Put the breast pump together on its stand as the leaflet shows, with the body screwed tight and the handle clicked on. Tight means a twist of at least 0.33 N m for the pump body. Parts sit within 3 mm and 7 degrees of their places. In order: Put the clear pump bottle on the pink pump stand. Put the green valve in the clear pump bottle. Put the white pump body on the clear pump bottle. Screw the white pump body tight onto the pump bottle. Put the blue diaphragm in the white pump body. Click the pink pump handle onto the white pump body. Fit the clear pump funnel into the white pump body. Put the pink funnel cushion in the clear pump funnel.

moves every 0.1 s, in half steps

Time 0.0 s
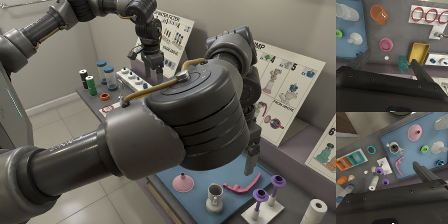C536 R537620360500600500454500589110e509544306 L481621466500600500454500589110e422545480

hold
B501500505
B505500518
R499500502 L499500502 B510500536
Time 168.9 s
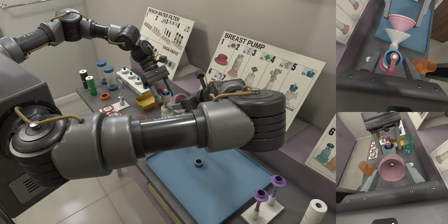C536 R507633444446554565577500563073e539571338 L493639462542577452425500434063e400567494

R495504503 L502510494
hold
hold
hold
L500498500500500500490
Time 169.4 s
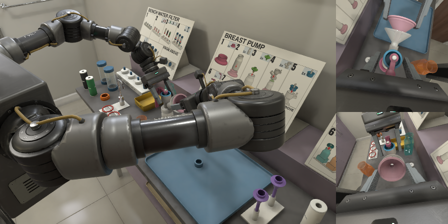C536 R506633445446554565577500563073e539572338 L493640461542577452425500434063e401568493

hold
hold
L500500500
L500500500500500500477
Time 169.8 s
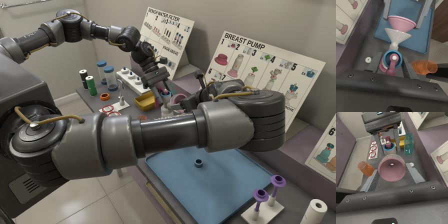C536 R506633445446554565577500563073e539572338 L493640461542577452425500434053e401568493

hold
hold
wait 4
R500500503500498500500
R499502504
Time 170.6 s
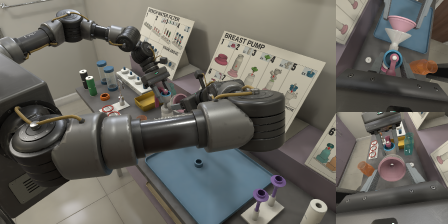C536 R506633445446553565577500564073e539572338 L493640461542577452425500434042e401568493

R499502504500496500500
R499504504
R498502506
R496504507
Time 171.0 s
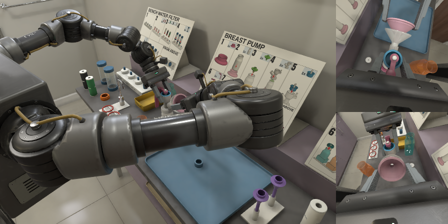C536 R506634446445554564576500565073e539572340 L493640461542577452425500434042e401568493

R496502507
R495504506
R493504505
R495504503
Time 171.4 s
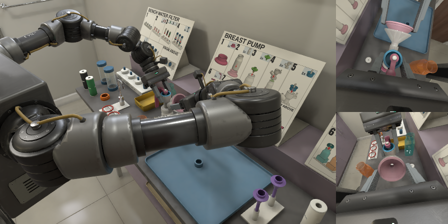C536 R505634447445554564576500565073e538573341 L493640461542577452425500434042e401568493

R497504503
R497502503
hold
R497500500
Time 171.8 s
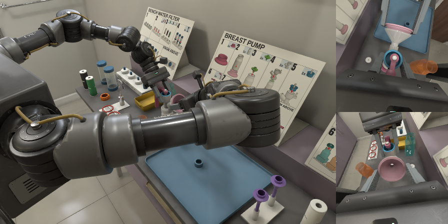C536 R504635448445553564576500565073e538573342 L493640461542577452425500434042e401568493

hold
hold
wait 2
R499500502
R497502503
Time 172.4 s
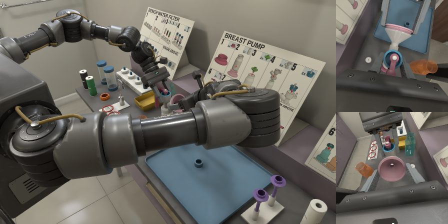C536 R504635448445553564576500565073e538573342 L493640461542577452425500434042e401568493

R496502502
R496502502
R496502502
R496504505
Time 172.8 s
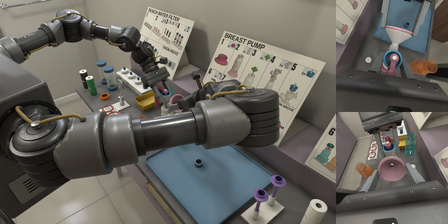C536 R504636448445554564576500565073e538574343 L493640461542577452425500434042e401568493

R496504505
R496502505
R495504506
hold
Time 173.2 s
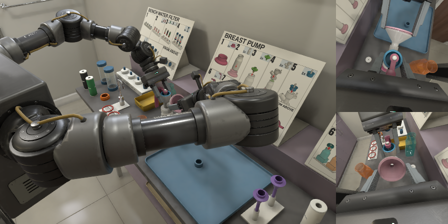C536 R503636449445553564576500565073e538574343 L493640462542577452425500434042e401568493

hold
R496504505
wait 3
R495506506
hold
hold
R494508508
hold
hold
L504500495
hold
hold
R496506505
R499504502
R500502500
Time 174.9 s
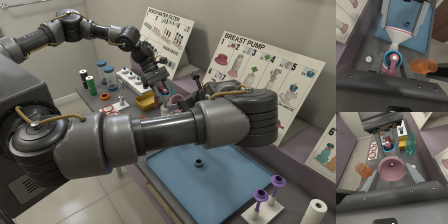C536 R503636449445553564576500565073e538574343 L492640462542577452425500434042e401568493

R501500498501500498514
R501500498501500498510
hold
hold
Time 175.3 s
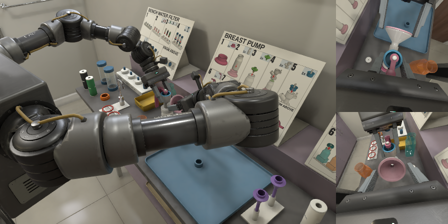C536 R503636449445553564576499565083e538574343 L493640461542577452425500434042e401568493

hold
hold
R503498497
R504496495
R505494494
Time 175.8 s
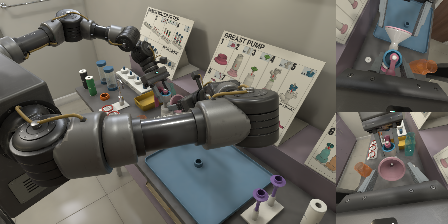C536 R504635448445553565576499565083e538574342 L493640461542577452425500434042e401568493

R505492494
R506494492
R505494494
R504498495
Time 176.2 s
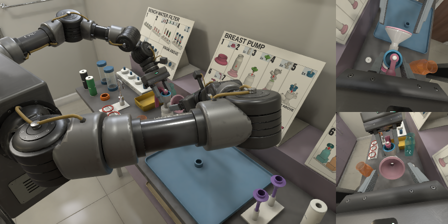C536 R505634447445553565576499565083e539573341 L493640461542577452425500434042e401568493

Re500494500
Le500494500
hold
hold
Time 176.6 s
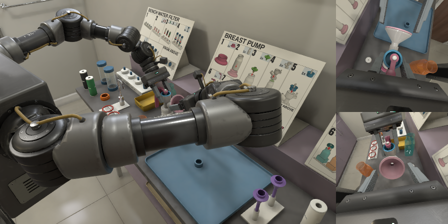C536 R505634447445553565576499565083e539572341 L493640461542577452425500434042e401567493

R500500500
R500500500500500500478
hold
hold
hold
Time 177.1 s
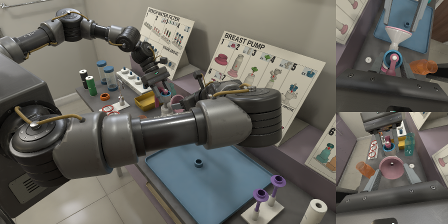C536 R505634447445553565576499565061e538572341 L493640461542577452425500434042e401567493

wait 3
R499500502
R497502503
R496502505
R496504505
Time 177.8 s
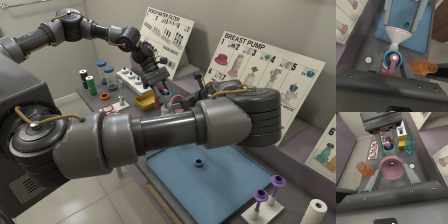C536 R505635447445553564576499565061e538572342 L493640461542577452425500434042e401567493

R496504505
R495504503
R495504503
R493504502
